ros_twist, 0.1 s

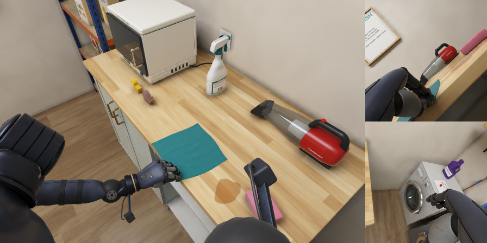R 546 74 1253, 0 0 -100, 100 0 0, 96, tips 15 -12 123, 21 106 124, 4 106 125, -13 107 122, -28 104 102. L 284 431 910, 60 45 -67, -62 -28 -74, 0, tips 15 -46 123, 22 -53 126, 5 -52 126, -12 -47 122, -27 -49 110. Camera 410 14 1651, -14 67 -73, 99 15 -5

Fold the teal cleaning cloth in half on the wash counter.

right_twist: {linear: {x: 0.000, y: 0.000, z: 0.000}, angular: {x: 0.00, y: 0.00, z: 0.00}}
right_gripper: {position: 0.096}
right_thumb: {thumb_x: 0.000, thumb_y: 0.000, thumb_z: 0.000}
right_index: {index_x: 0.000, index_y: 0.000, index_z: 0.000}
right_middle: {middle_x: 0.000, middle_y: 0.000, middle_z: 0.000}
right_ring: {ring_x: 0.000, ring_y: 0.000, ring_z: 0.000}
right_little: {little_x: 0.000, little_y: 0.000, little_z: 0.000}
left_twist: {linear: {x: 0.000, y: 0.000, z: 0.000}, angular: {x: 0.00, y: 0.00, z: 0.00}}
left_gripper: {position: 0.000}
left_thumb: {thumb_x: 0.000, thumb_y: 0.000, thumb_z: 0.000}
left_index: {index_x: 0.000, index_y: 0.000, index_z: 0.000}
left_middle: {middle_x: 0.000, middle_y: 0.000, middle_z: 0.000}
left_ring: {ring_x: 0.000, ring_y: 0.000, ring_z: 0.000}
left_little: {little_x: 0.000, little_y: 0.000, little_z: 0.000}
